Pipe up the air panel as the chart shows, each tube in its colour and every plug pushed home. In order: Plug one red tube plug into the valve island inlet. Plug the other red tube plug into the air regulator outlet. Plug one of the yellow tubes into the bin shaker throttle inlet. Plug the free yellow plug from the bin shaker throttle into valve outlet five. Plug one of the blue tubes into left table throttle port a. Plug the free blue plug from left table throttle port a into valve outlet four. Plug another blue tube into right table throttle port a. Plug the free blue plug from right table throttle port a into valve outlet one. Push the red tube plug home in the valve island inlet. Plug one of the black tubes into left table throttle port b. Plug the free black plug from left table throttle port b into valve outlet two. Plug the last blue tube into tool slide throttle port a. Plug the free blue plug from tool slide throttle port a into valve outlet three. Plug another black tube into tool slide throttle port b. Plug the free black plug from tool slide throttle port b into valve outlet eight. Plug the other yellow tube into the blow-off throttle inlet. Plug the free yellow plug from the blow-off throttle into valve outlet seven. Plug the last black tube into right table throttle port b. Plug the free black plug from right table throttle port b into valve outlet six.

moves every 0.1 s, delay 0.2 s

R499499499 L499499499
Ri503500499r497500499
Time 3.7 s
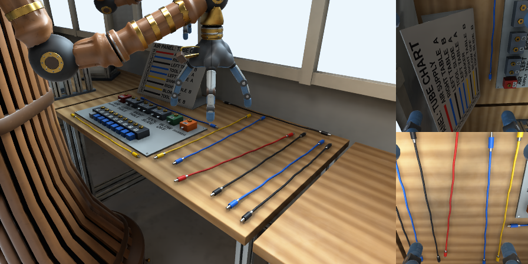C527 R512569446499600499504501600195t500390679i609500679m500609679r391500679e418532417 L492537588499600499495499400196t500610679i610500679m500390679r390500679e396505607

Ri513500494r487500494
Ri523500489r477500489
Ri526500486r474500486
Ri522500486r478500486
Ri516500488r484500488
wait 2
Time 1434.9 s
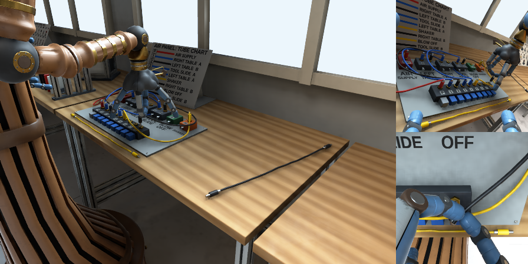C527 R451602498501600501501501400000t500491666i621500674m500509666r379500675e399530408 L337564543598498518504405468196t500610679i610500679m500391679r391500679e287495455

hold
hold
hold
hold
hold
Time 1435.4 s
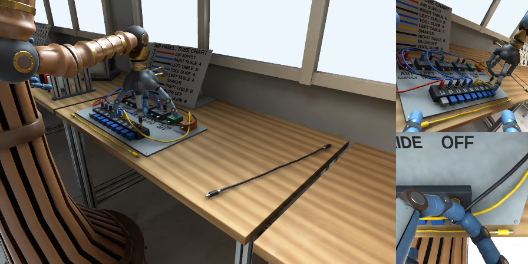C527 R451602498501600501501501400000t500491665i621500674m500509666r379500675e399530408 L337564543598498518504405468196t500610679i610500679m500391679r391500679e287495455

hold
hold
hold
hold
hold
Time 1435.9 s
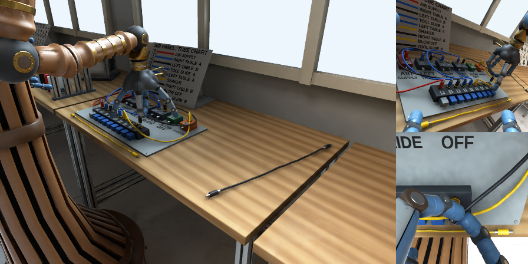C527 R451602498501600501501501400000t500491665i621500674m500509666r379500675e399530408 L337564543598498518504405468196t500610679i610500679m500391679r391500679e287495455

hold
hold
hold
hold
hold
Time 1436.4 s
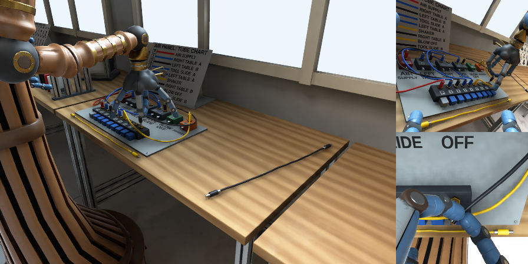C527 R451602498501600501501501400000t500491665i621500674m500509666r379500675e399530408 L337564543598498518504405468196t500610679i610500679m500391679r391500679e287495455

hold
hold
hold
hold
hold
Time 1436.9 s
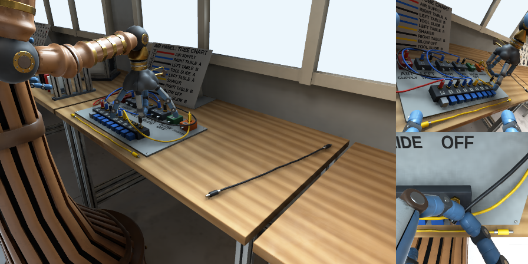C527 R451602498501600501501501400000t500491665i621500674m500509666r379500675e399530408 L337564543598498518504405468196t500610679i610500679m500391679r391500679e287495455

hold
hold
hold
hold
hold
